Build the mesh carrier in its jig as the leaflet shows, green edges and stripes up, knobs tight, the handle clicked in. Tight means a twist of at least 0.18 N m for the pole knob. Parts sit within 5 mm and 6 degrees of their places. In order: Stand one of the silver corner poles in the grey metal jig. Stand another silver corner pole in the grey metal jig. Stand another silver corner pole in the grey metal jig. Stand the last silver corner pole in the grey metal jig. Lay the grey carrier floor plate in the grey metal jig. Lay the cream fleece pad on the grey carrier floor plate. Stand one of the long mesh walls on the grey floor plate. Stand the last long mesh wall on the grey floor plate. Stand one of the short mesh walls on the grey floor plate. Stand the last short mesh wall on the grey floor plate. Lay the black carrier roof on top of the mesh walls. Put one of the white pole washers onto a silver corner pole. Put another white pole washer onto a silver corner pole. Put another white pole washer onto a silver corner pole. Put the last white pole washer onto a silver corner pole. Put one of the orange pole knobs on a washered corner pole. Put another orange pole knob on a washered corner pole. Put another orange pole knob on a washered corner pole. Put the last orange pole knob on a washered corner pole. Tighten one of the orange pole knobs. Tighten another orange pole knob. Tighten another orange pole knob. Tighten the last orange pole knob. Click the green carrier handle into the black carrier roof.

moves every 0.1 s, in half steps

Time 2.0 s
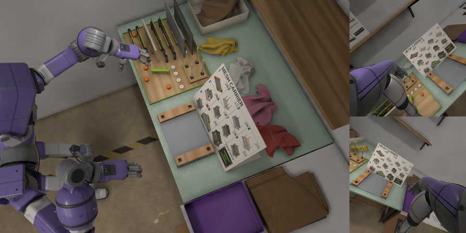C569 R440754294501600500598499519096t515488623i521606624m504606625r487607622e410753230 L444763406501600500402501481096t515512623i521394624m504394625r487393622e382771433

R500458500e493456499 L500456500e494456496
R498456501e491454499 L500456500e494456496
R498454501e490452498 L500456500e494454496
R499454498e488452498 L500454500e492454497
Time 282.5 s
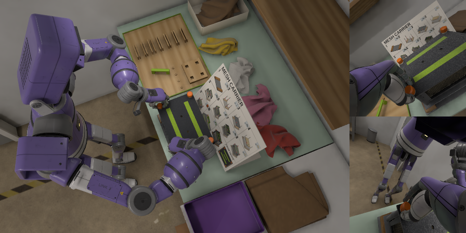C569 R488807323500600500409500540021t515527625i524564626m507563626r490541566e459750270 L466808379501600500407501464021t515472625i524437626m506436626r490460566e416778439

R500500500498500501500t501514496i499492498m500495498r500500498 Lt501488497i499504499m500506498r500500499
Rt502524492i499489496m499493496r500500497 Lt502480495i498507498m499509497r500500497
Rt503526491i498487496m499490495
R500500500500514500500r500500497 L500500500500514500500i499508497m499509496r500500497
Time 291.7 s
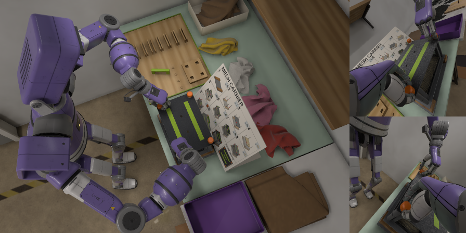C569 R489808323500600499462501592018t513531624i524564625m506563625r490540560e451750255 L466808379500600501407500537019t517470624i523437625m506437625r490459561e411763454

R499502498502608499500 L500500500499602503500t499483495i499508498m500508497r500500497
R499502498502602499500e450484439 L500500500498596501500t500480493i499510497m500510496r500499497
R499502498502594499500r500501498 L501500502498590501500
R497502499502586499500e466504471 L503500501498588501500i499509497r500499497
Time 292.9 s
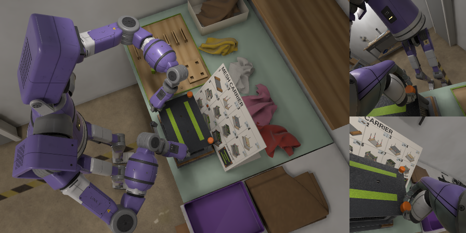C569 R489808323499600501597501477016t510531624i524563625m506561625r490544555e440766254 L467808379500600499584501554017t519470624i523438625m506439624r490457556e437752442

R501500497497568499500t503505499i499498499m500498499r500499500 L500500500503566501500t498496499i500502500m500501500r500500501
Rt501499500i500501500m500504501 Lt499500500i500499500m500498500r500501501
R502500504500490500500t502498500i500501500m500505501 L498500501502488499500t498501500m500497500
R502500504500460500500t503498500i500502500m500504501 L498500501502458499500t498502500i500499500m500497500
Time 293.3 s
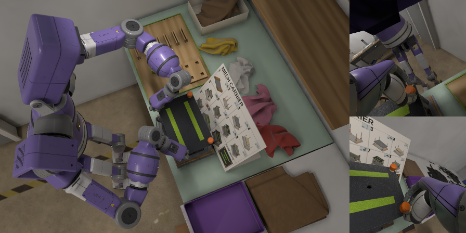C569 R489808323500600500594500467021t509528624i524564625m506564625r490543556e442769260 L467808379500600500589500546021t520473624i524436625m506437624r490458557e441752437

R501500502500424500500t503498500i500503500m500504500 L498500501502424499500t498502500i500498500m500497500e458500549
R500500500500400500500t503495500i500506500m500507500r500499502 L500500500500402500500t498505500i500495500m500494500r500501502
R497498499500390500500t504494500r500499505e472434421 L500500500500390500500t497505500i500495500r500501505
R497498499502402499500t504495500m500504500r500498508 L500500500497400499500t497503500i500496500m500496501r500501505
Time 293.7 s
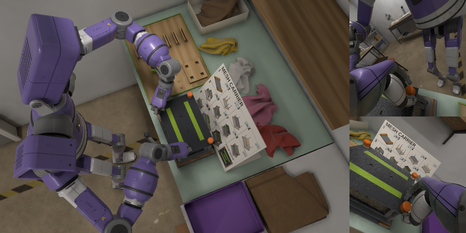C569 R488808323500600499593501538032t513523624i524569625m506571625r490542559e437759245 L467808379500600501536499593031t517477624i524431625m506431624r490459560e429752449

R502498499504442498500t502498501r500498506 L500500500497442499500m500498501r500501506
Rt501500501r500499505 L500500500498478501500i500499500r500501505
Rr500500503 Li500499500m500499500
Rt500501500 Lt499500500
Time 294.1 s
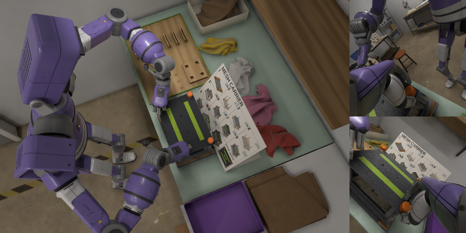C569 R489808323501600500585500553034t515522625i524570625m506571625r490540565e436755241 L467808379499600500519500598033t516478624i524430625m506429625r490460565e424752453

R500500500500498500500
R500500500499492503500 L499502503499492498500
R500500500499486503500t500504500i500498501m500497500 L502502504499486498500t500497500i500503500m500503500
Rt500505500i500497501m500495500 Lt500495500i500504500m500505500
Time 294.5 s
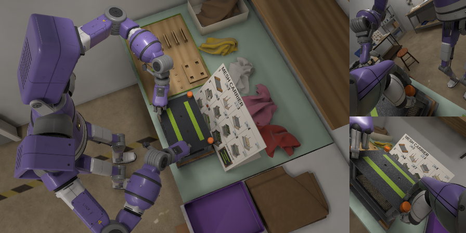C569 R488808323499600499581501559030t515524625i524569625m506570625r490540566e436754241 L467808379500600500513500599031t515476624i524431625m506430625r490460566e422751454

Rt500505500i500496500 Li500504500
R500500500t500505500i500494500m500495500 Lt500496500i500504500m500505500
Rt500505500i500494500m500495500 Lt500496500i500504500m500505500
Rt500500499i500495500m500495500 Lt500501500i500504500m500505500
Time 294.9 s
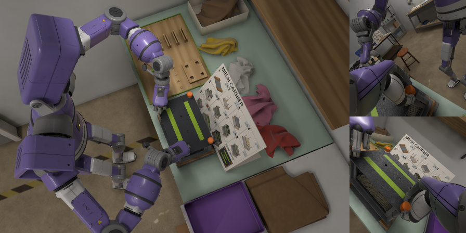C569 R488808323499600500581501559020t515528625i524564626m506564625r490540566e436754241 L467808379500600500513500599022t515472625i524436625m506436626r490460566e422751454

Rt500499500i500499500m500495500 Li500504500m500502500
Rt501507498i499496499m500498499 Lt500495499i500502500m500502499
Rt502518495i498492497m500495497r500500498 Lt501485496i499506498m500506497r500500498
Rt502524492i498488496m500492495r500500497 Lt502476493i498510496m500510495r500500497
R500498500500504500500t501519495i499490497m500493497 L500500500500504500500t502476492i498511496m499511495
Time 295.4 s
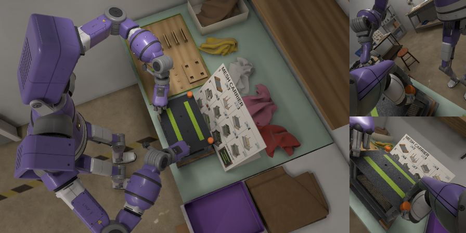C569 R488808323499600500581501558017t515530624i524563626m506562625r490540563e436754241 L467808379500600500514500599018t516471624i524437625m506438625r490460563e422751454

R500498500500524500500r500500497 L500500500500524500500i498511496m499512495r500500497
R501498502500546500500t502518495i498490497r500500497 L500500500500546500500r500500497e533498479
R500498500500554500500t503519494m500492497 L498500501500554500500i498512496m500511496
R502500499500556500500t505520493m500491496r500500497 L498500501503556501500t500477492m500510496r500499497
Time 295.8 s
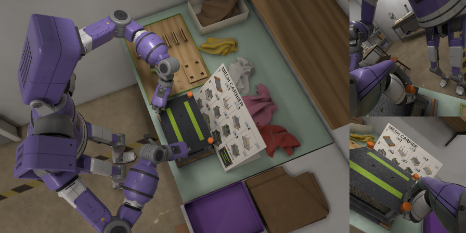C569 R488808324499600500596501530017t510530624i524561625m507564625r490540560e437758244 L467808379500600499545500590017t518470624i523437625m505439625r490460560e428752451

R501500497499552498500t508522493i498490497m499489496e515524530 L498500501503552501500
R501500497497548499500t510524492i498489496m499488495r500501497 L498500501500548500500t496478493r500499497
R500498500498544501500t511524491 L496500502500544500500
R500498500498542501500t512524492i497488496 L496500502503542501500t493479492i499513496m501508496r500499498
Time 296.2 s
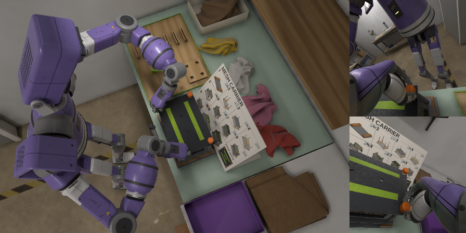C569 R489808323499600500600501495015t508531623i525561625m507562625r490541557e440764251 L467808379500600499572500569016t521469624i523436625m505440625r490459557e434752444

R500500500500540500500t514524492r500501499 L496498502503540501500
R500500500500536500500 L498498501502536499500t492479492r500499499
R500500500498532501500t517524491r499501499 L498500501502532499500
R500500500498526501500 L497500503503526501500t491478492r500499499
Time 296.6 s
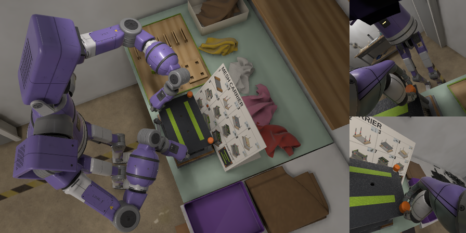C569 R489808323499600500595501470014t509531624i525562626m506560624r490542556e442768257 L467808379500600500587500549016t521470624i524437625m505440624r490457556e439752439

R500500504500514500500t517525491i496487495m499493497r500501499 L497500503501516502500
L499500503500506500500t490478492
hold
Rt518525491i497486495m500494497 Lt489478492
R502500504500500500500t513517495i498490497m500496498 Lt494485495i499509497m500505498
R502498504t504505499i499497499m500499499 L497498503t498495499i500503500m500502500
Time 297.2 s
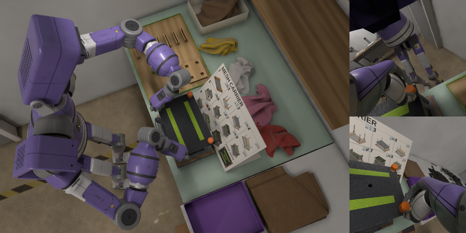C569 R489808323499600500594501466014t510531624i525562626m506559624r490543555e442769259 L467808379500600499589500545017t520470624i524437625m505440624r490457555e440752438

Rt500499500i500501500m500501500 L497496503t501500500i500499500m500499500
Rt500499500i500502500m500502500 Lt500501500i500498500m500498500
R500498504t501499500i500502500m500502500 Lt500501500i500498500m500498500
Rt502498500i500503500m500503500 Lt499502500i500497500m500498500
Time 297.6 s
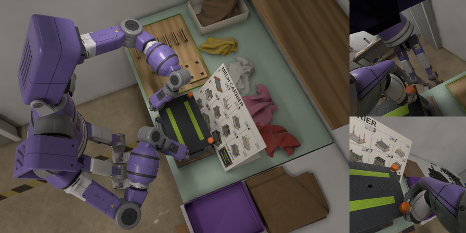C569 R489808323500600500594500466019t508529624i525564626m506561624r490543555e442769260 L467808379500600500589500545021t521472625i524435625m505438625r490457555e440752438

R499494503t503495500i500506500m500507501r500499502 L500496500t498506500i500494500m500492500r500501502
R499490503t506491500i500508500m500512501r500498506 L500490500t496508500i500494500m501489500r500502506e503488501
R500486500i499506500r500497507 L500484500t496505500r500502508
R500476500t504497500m500505500r500498507 L499476498i500498500m501496500r500502507
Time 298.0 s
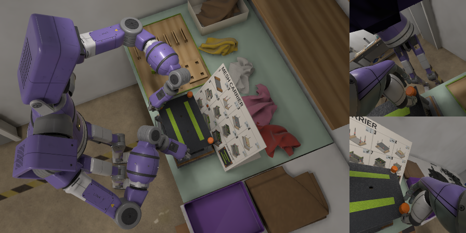C569 R489806323500600500594500466036t513521624i524571626m506572625r490541560e443768260 L467806379500600500589500545036t517479625i524429626m505428625r490459561e440750438

R503472501500498500500t502501500i499500499m501499500r500499505 L500472500500494500500t498499500i499500500m501501500r500501505
R511478504500486500500e511480491 L511478504500476500500i500501500
R518488505500472500500i500499500r500500502 L518488507500452500500
R527492508500456500500 L526494510500426500500r500500501
